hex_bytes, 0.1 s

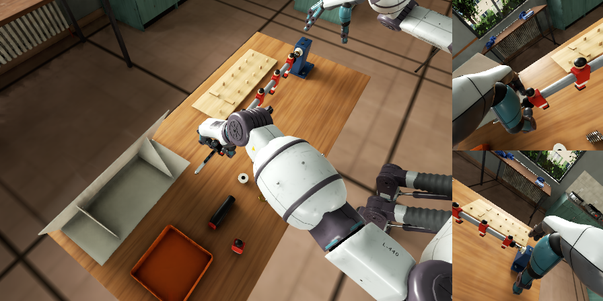R 371 555 870, 0 100 0, -82 0 57, 119, tips 21 -14 152, 30 130 154, 6 130 155. L -24 694 450, 0 100 0, 83 0 -56, 21, tips 24 -29 133, 25 -87 135, 9 -55 93. Camera 1619, 1 84 54, 100 -1 0

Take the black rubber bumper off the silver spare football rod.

800800800800800800000800800800800800800800800800800801807800800800D23800800800800800800800800800
